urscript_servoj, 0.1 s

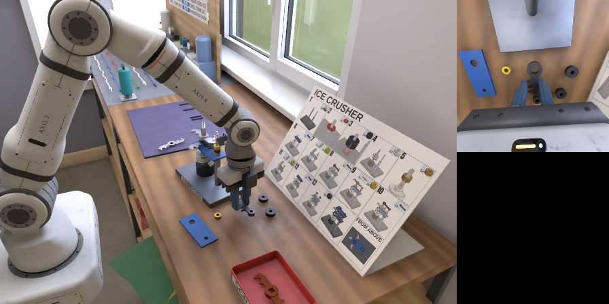R joints 7 23 113 0 43 -112, 536 -58 43, 1 0 -100, 97 25 1, 22. Torso joints 405. Camera 266 -694 643, 29 79 -54, 94 -35 0
servoj([0.1234, 0.4081, 1.9696, 0.0037, 0.7533, -1.9478])
rq_move(204)
set_torso([0.405])

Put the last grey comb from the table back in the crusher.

servoj([0.1232, 0.4018, 1.9687, 0.0041, 0.7601, -1.9479])
rq_move(255)
